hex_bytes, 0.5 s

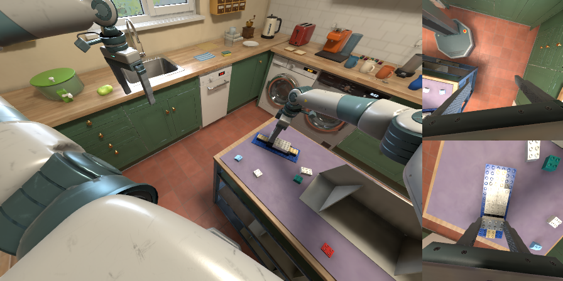R 344 585 508, -7 100 4, -55 0 -84, 62. L -288 325 495, 0 100 0, -86 0 51, 128. Base. Camera 1528, 0 78 63, 100 0 0

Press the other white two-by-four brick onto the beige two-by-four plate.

80D8058448008008009738017FA7FD800800800000800800800
